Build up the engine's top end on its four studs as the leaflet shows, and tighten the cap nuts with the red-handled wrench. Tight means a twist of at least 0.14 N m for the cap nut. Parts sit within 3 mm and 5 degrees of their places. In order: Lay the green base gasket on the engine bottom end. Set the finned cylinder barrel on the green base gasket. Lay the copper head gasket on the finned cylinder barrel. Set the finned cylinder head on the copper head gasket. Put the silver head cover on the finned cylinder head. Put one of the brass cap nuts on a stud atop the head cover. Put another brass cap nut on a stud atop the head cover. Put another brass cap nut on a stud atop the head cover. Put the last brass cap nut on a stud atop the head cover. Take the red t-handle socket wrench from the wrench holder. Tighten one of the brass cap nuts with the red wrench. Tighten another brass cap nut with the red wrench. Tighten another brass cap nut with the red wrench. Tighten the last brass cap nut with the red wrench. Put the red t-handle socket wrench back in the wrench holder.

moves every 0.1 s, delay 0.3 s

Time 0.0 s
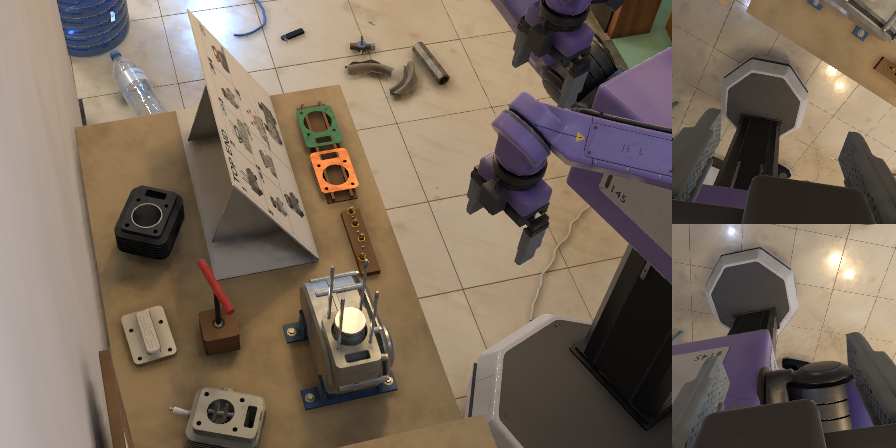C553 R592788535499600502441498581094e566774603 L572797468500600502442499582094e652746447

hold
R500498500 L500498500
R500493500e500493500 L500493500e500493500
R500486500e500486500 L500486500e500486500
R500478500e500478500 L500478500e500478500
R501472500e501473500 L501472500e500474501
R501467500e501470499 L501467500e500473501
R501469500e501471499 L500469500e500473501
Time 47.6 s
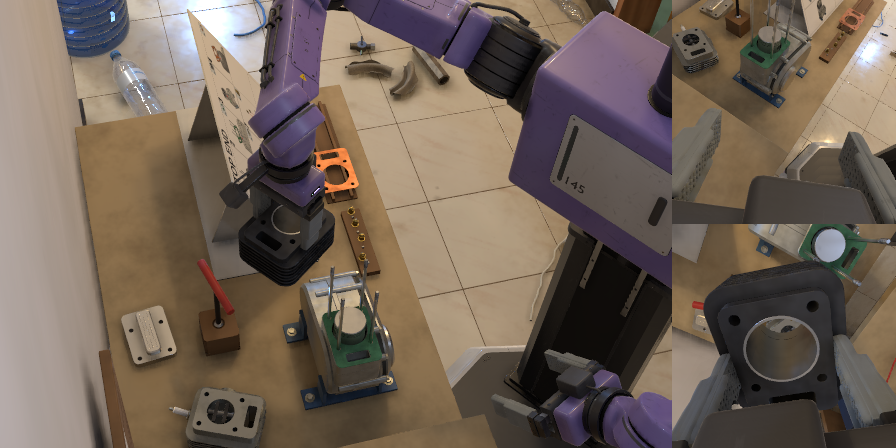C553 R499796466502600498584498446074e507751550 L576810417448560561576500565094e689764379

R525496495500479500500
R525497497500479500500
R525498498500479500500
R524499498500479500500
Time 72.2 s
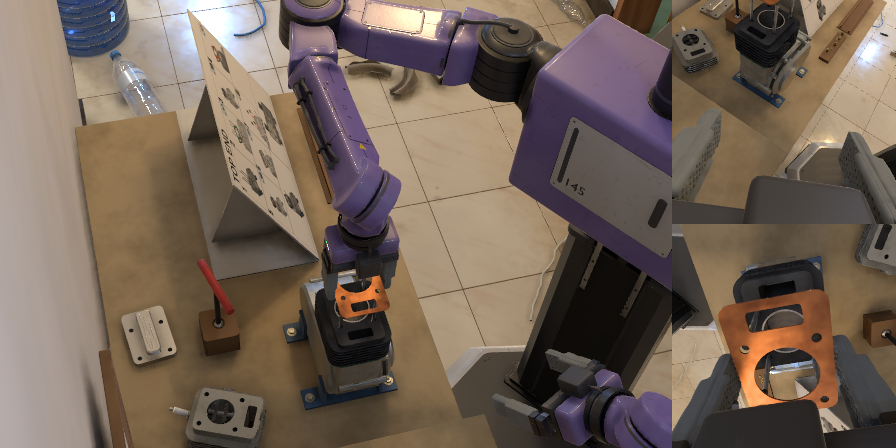C553 R522824463498600500404498472073e503769544 L576810417448560561576500565094e690765379

R500504501
R500505500
R500507500
R500508500
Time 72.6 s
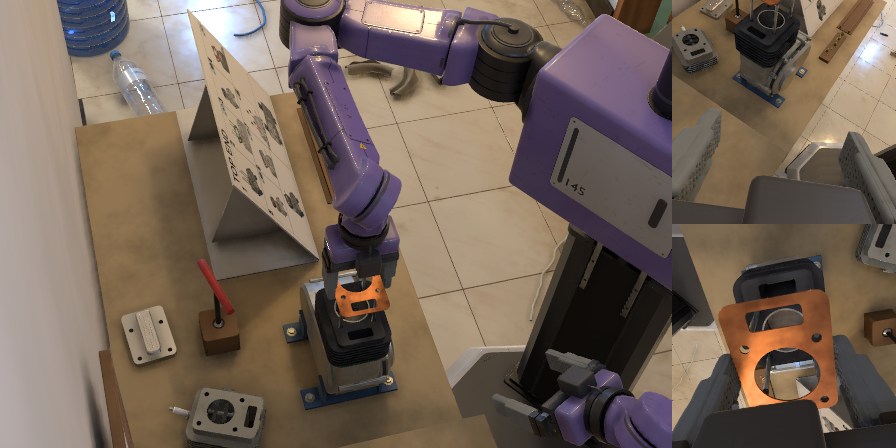C553 R522825463498600500404498473073e503770544 L576810417448560561576500565094e689765379

R500508500
hold
hold
hold
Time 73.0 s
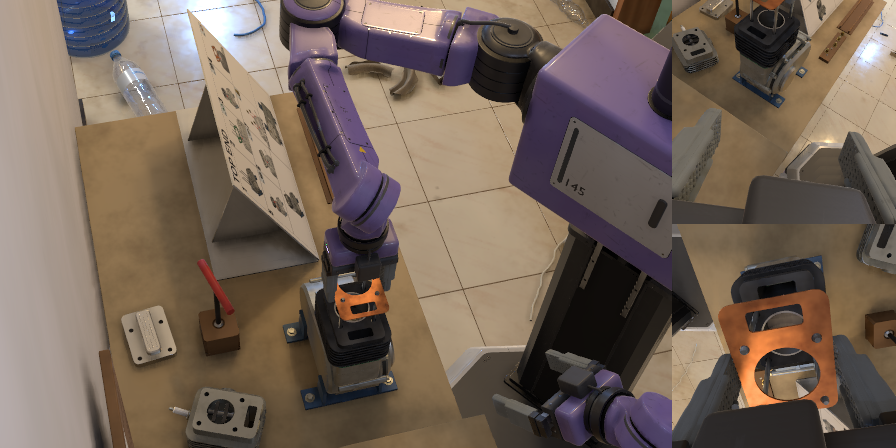C553 R522827463498600500404498473073e503770544 L576810417448560561576500565094e690765379

R500500500
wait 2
R500502500
R500504500
R500510501
R500514501
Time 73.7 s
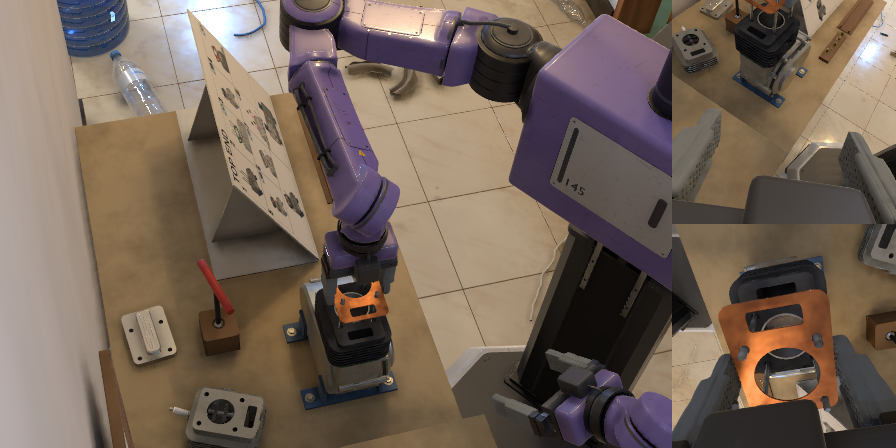C553 R522828463498600500404498473073e503771544 L576810417448560561576500565094e689765379

R500517501
R501517501
R501518501
R501519501
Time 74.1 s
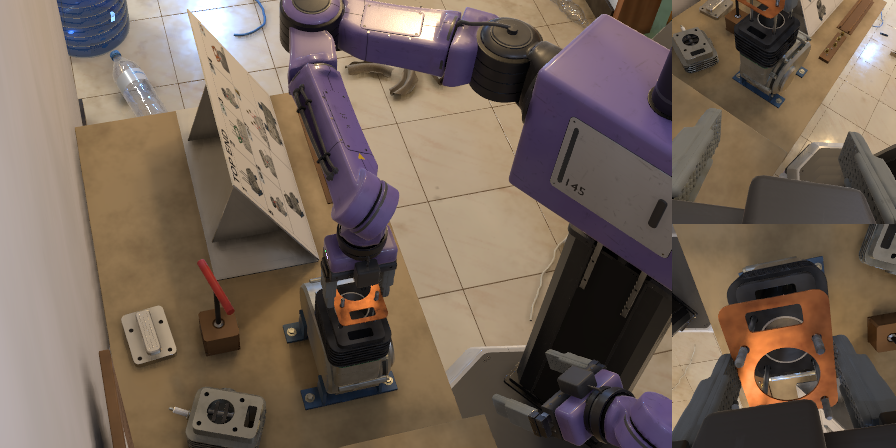C553 R522832463498600500404498473073e503772544 L577810417448560561576500565094e690765379

R501519500
R501518500
R500514500
R500509500
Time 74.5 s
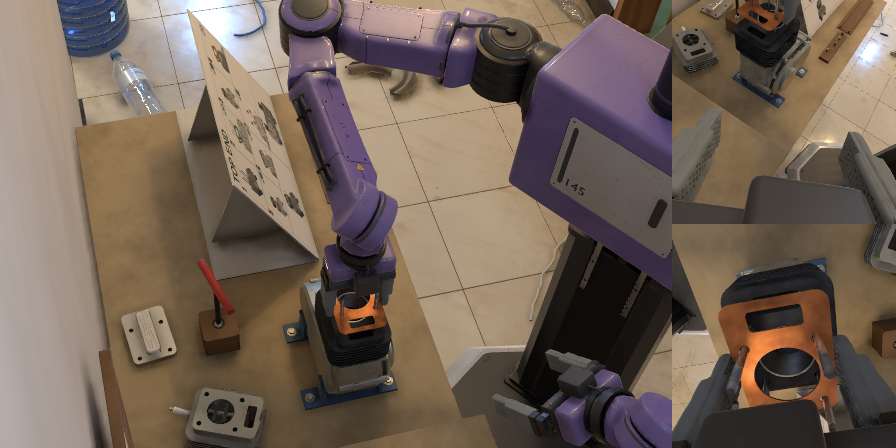C553 R522838463498600500404498473073e503774544 L576810417448560561576500565094e690765379

R500505500
R500502500
hold
hold
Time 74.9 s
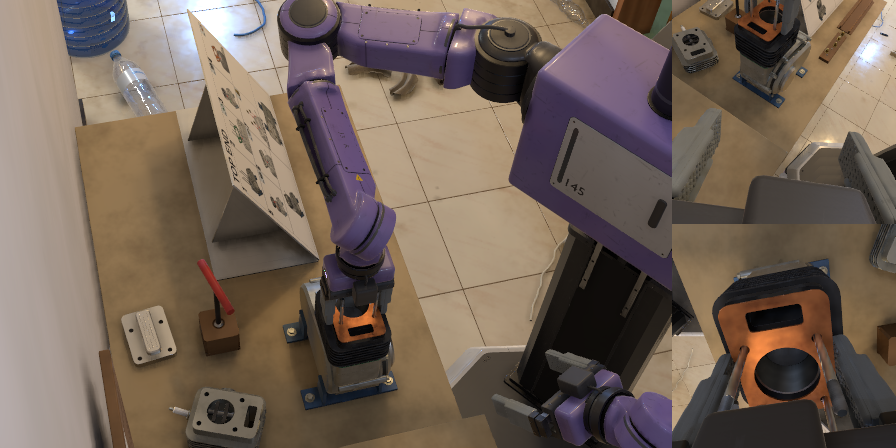C553 R522843463498600500404498473073e503775543 L576810417448560561576500565094e689765379

R500499500500500500521
hold
hold
R500500500
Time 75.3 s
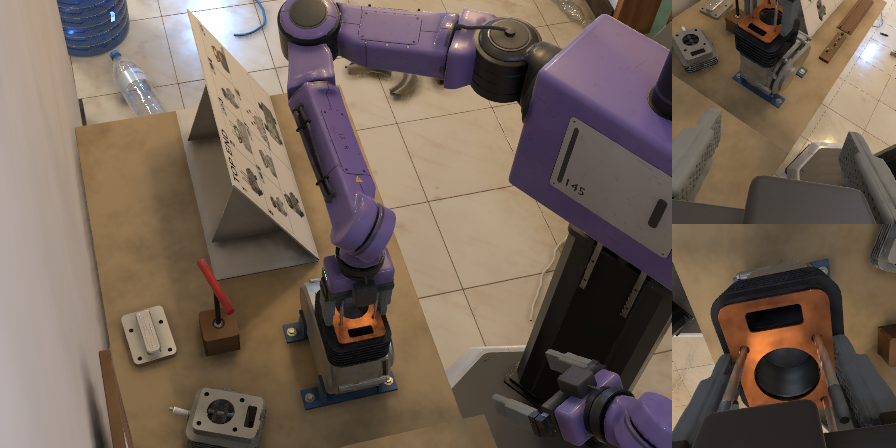C553 R522843463498600500404498473074e503775543 L576810417448560561576500565094e689765379

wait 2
R500494500
R500486500
R500471500
R499459500
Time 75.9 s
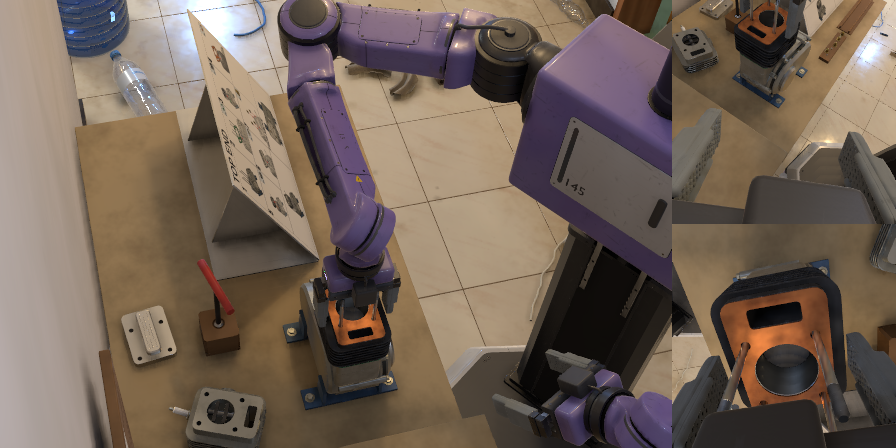C553 R522843463498600500404498473094e503775543 L576810417448560561576500565094e689765379

R498451500500499500500
R496451498500498500500
R491457496501495500500
R484467493501492500500
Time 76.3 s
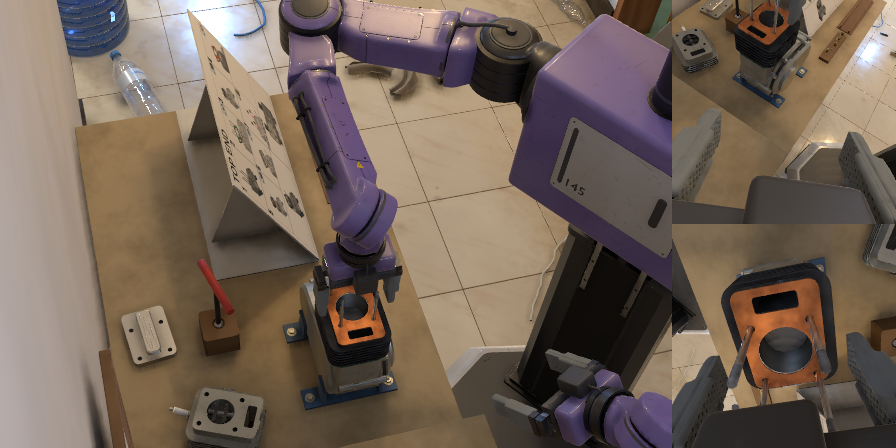C553 R521831463498600500404498473094e503771544 L576810417448560561576500565094e689765379

R475479490500487500500
R469490487500484500500
R464497484500482500500
R460500482500480500500e497500484
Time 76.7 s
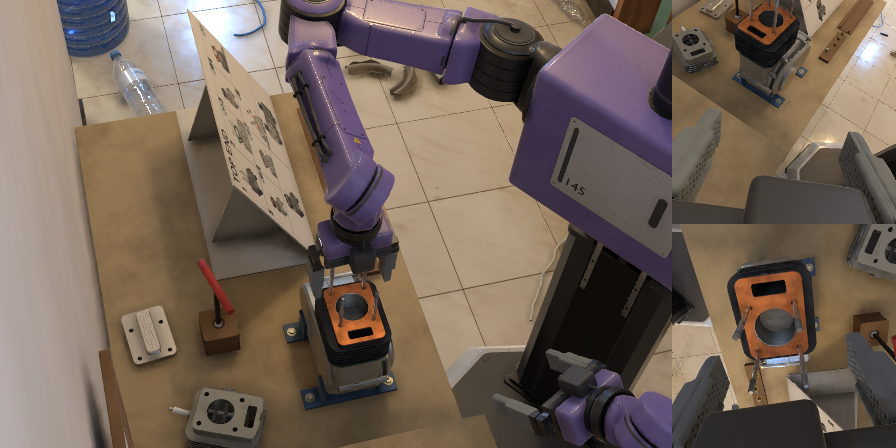C553 R517818461498600500407498465094e503766543 L577810417448560561576500565094e689765379

R458503481500480501500
R457506482500479501500
R459510482500479501500
R461514483499479501500
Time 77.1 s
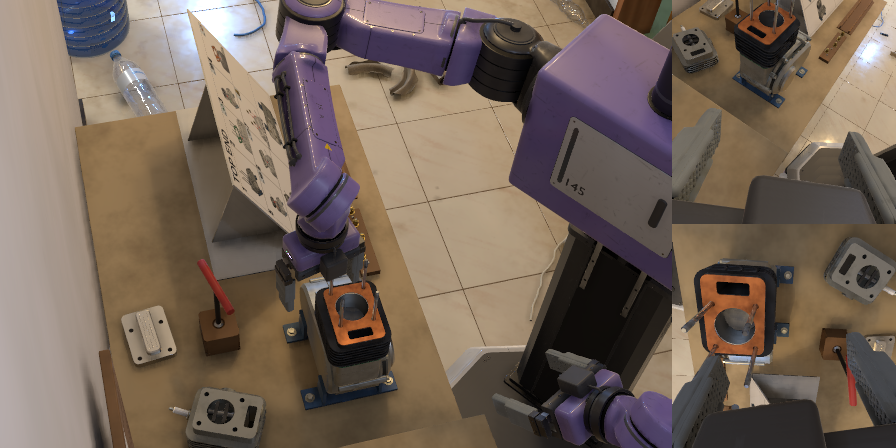C553 R504818455499600500417499445094e502766538 L576810417448560561576500565094e690765379

R465521485499479501500
R468528487499480501500
R471533489500479501500
R472536489500480501500
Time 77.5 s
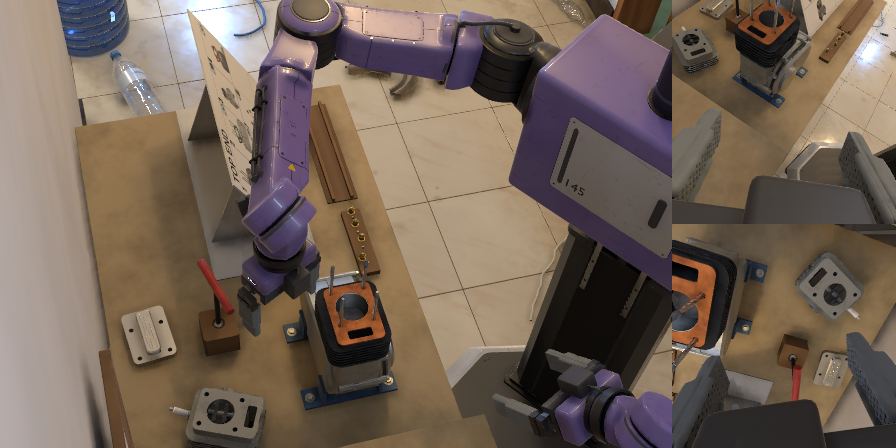C553 R491822448498600499433498426094e501766532 L576810417448560561576500565094e690765379

R474539490500479500500
R475540491499480500500
R477542493499481500500
R481545494499483501500
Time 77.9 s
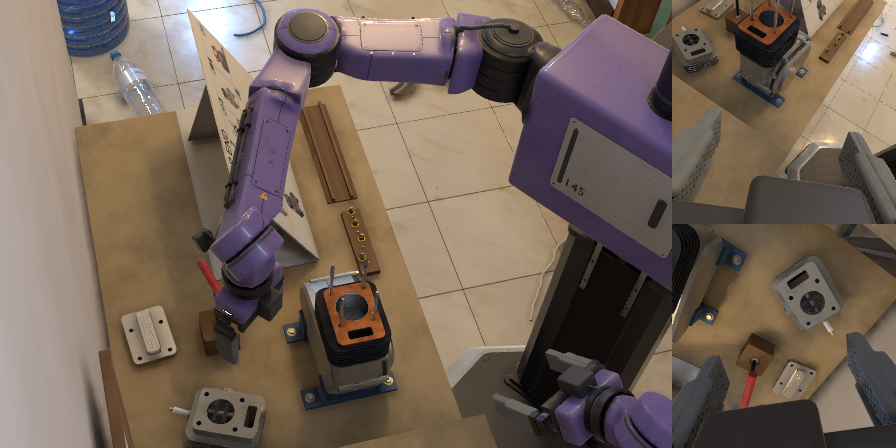C553 R482833444499600499453499412094e501769525 L576810417448560561576500565094e690765379

R486549495499485501500
R492553496500487501500
R496554497500489501500
R499552497500491501500
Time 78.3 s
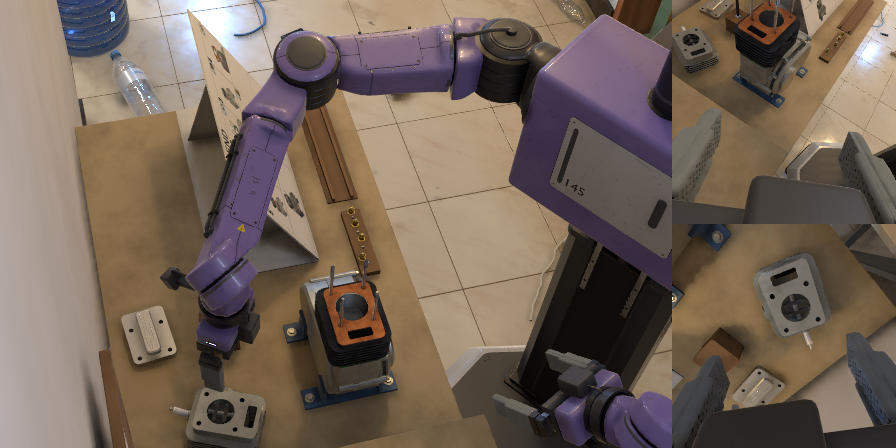C553 R475848441499600498472498404094e502775519 L576810417448560561576500565094e690765379

R500542498499493501500
R500530498
R500517499499498500500
hold
